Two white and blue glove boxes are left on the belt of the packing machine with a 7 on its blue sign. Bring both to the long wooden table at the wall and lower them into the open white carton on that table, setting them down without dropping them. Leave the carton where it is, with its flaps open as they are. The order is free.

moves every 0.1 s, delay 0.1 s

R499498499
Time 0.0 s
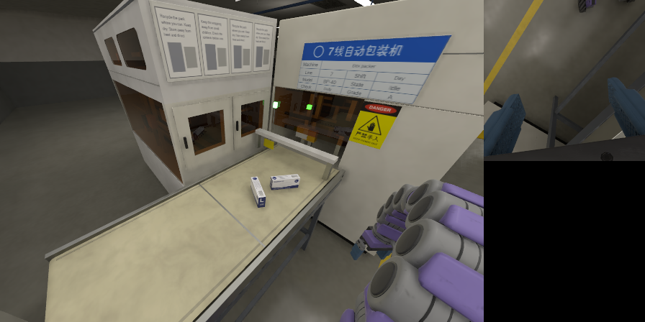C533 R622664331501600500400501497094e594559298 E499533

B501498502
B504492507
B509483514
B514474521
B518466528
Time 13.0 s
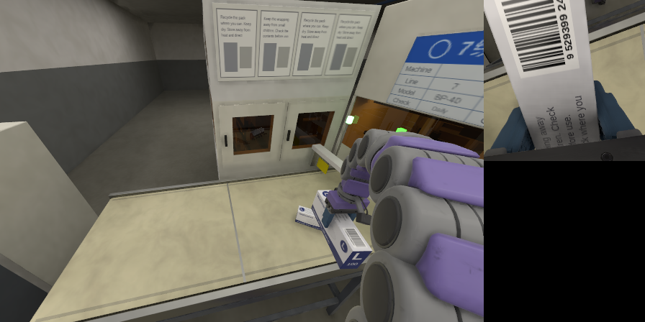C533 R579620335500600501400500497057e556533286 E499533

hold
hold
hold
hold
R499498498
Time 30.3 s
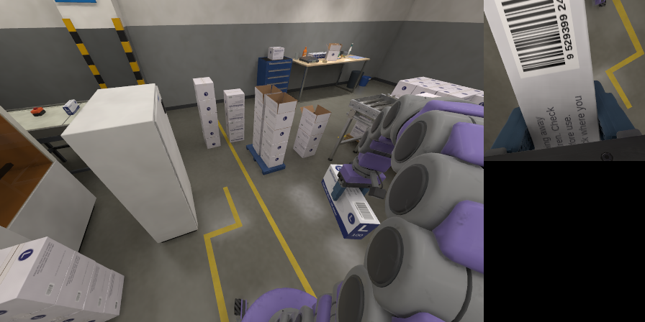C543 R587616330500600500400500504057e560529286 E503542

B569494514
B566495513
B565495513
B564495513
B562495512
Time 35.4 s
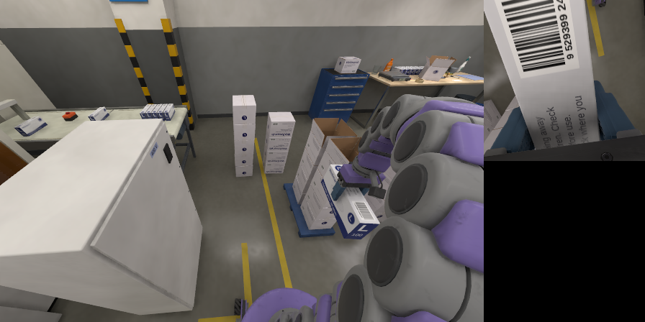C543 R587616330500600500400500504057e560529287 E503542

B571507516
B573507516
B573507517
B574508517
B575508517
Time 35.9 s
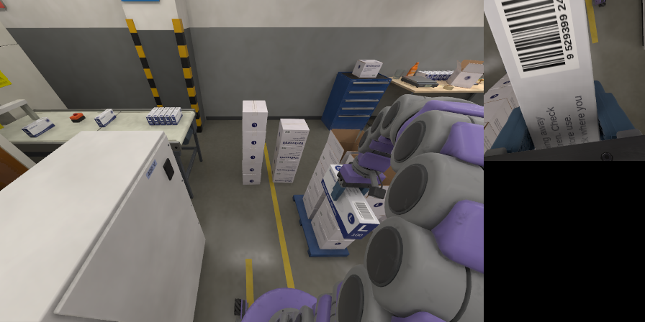C543 R587616330500600500400500504057e559529287 E503542

B575507517
B576507517
B576507517
B576507517
B575507517
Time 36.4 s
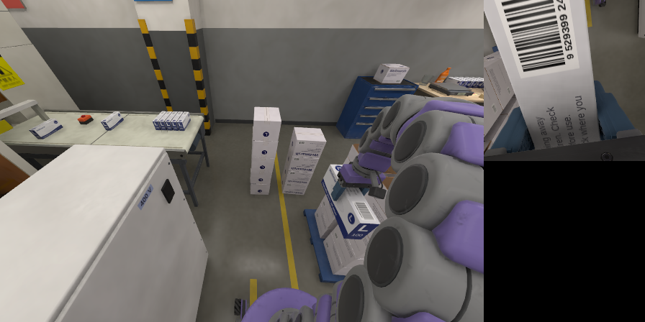C543 R587616330500600500400500504057e560529287 E503542

B573508517
B573508517
B571507516
B570506516
B568506515
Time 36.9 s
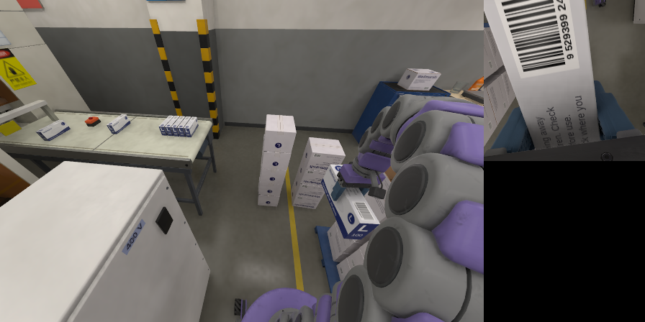C543 R587616330500600500400500504057e560529286 E503542

B566506515
B563506515
B561506514
B559506513
B556505513
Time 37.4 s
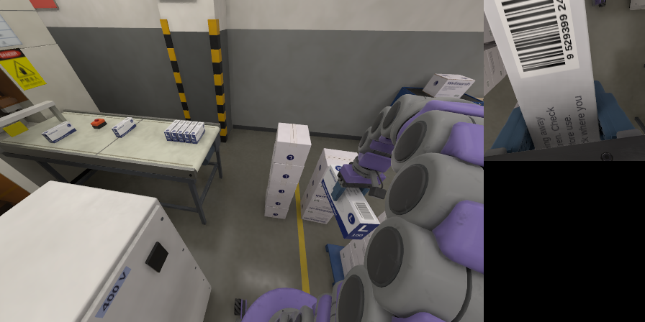C543 R587616330500600500400500504057e560529286 E503542

B553505512
B549505511
B546504510
B543503510
B540503509
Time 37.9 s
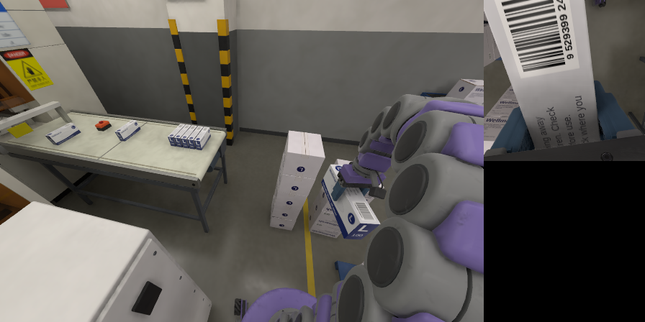C543 R587616330500600500400500504057e560529285 E503542

B536503508
B532503507
B527503506
B523503506
B520502505
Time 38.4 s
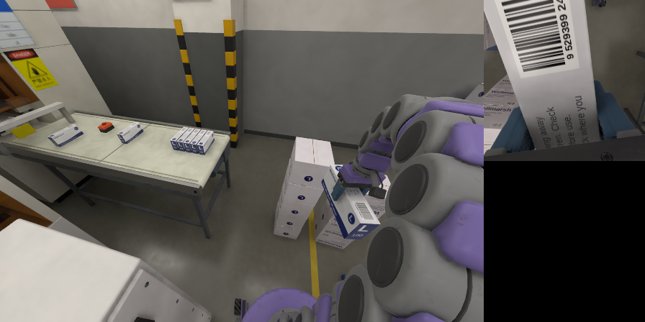C543 R587616330500600500400500504057e560529283 E503542

B516501503
B511501502
B507500502
hold
B506499506
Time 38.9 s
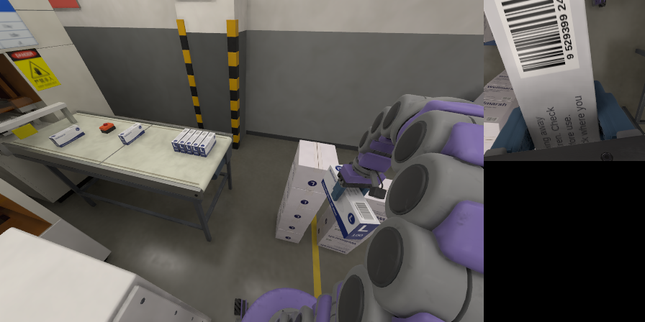C543 R587616330500600500400500504057e561529282 E503542

B516498516
B528496527
B539494537
B549493546
B556493553
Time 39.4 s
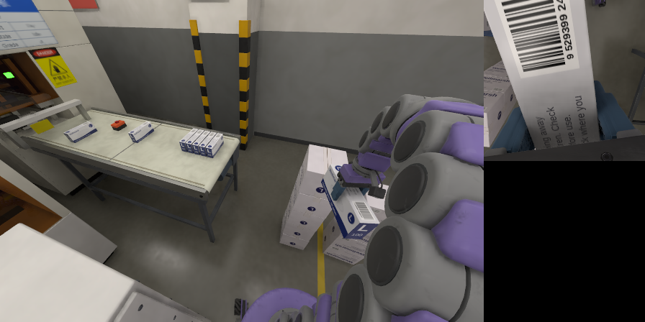C542 R587616330500600500400500504057e561529287 E503542

B561493558
B564493561
B565493562
B563493560
B560493557
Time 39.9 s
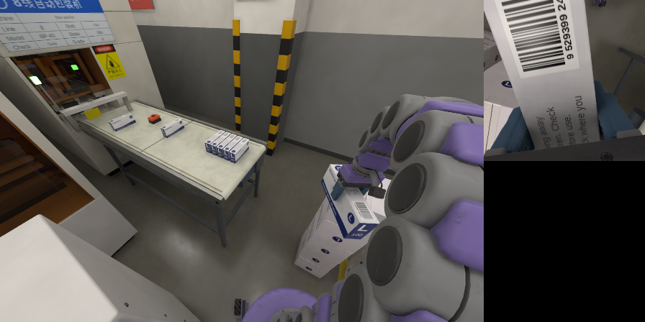C543 R586616330500600500400500504057e559529286 E503542

B553493551
B545494543
B536495534
B525496523
B512498512
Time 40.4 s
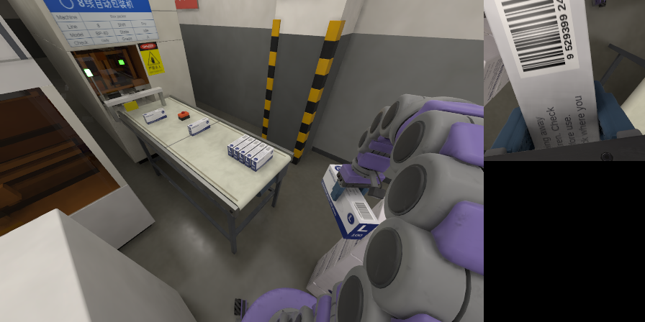C543 R586616329500600500400500504057e559529283 E503542

hold
hold
hold
hold
hold
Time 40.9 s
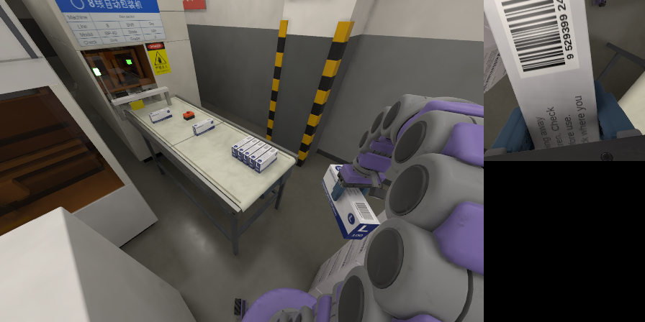C543 R587616330500600500400500504057e560529282 E503542

hold
hold
hold
B502500499
B508500495
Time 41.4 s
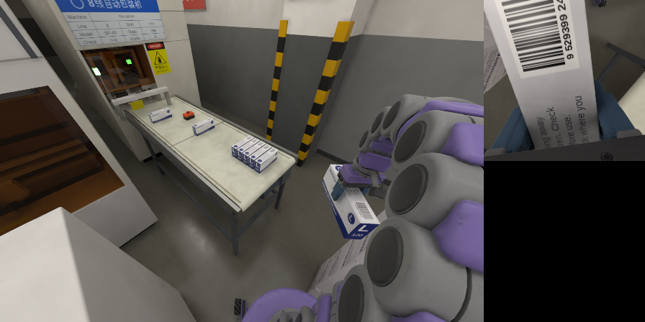C543 R587616330500600500400500504057e560529283 E503542

B516500490
B524500486
B531500481
B539499476
B545499472
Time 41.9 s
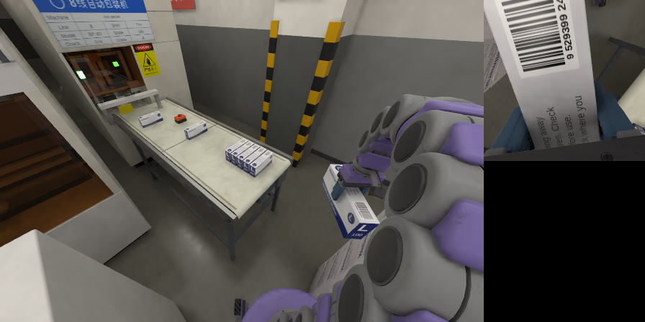C542 R587616330500600500400500504057e561529283 E503542

B551498469
B556498465
B561498462
B565498460
B568498458
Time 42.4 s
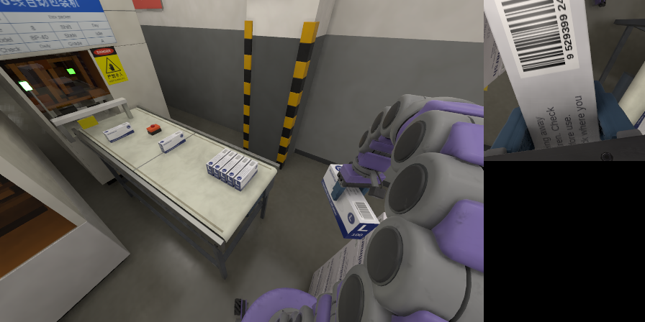C543 R587616330500600500400500504057e561529283 E503542

B570497457
B572497456
B571497456
B571498456
B570498457
